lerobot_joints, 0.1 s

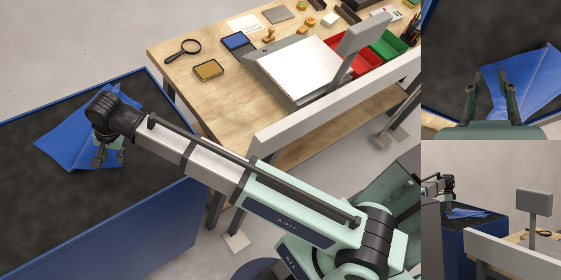R joints 58 93 120 109 0 -93 -107, 411 -586 126, 0 0 -100, 76 -65 0, 31. Torso joints 705. Base. Camera 580 -17 1117, -38 -40 -83, -83 54 12
{"j1.pos": 58.4, "j2.pos": 93.3, "j3.pos": 119.8, "j4.pos": 109.0, "j5.pos": -0.1, "j6.pos": -93.1, "j7.pos": -107.5, "grip.pos": 33, "t1.pos": 704.7, "forward.pos": 0.0, "left.pos": 0.0, "turn_left.pos": 0.0}

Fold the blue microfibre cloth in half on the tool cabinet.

{"j1.pos": 58.9, "j2.pos": 92.9, "j3.pos": 118.6, "j4.pos": 107.8, "j5.pos": 0.4, "j6.pos": -92.7, "j7.pos": -98.1, "grip.pos": 32, "t1.pos": 704.7, "forward.pos": 0.1, "left.pos": 0.0, "turn_left.pos": 0.0}
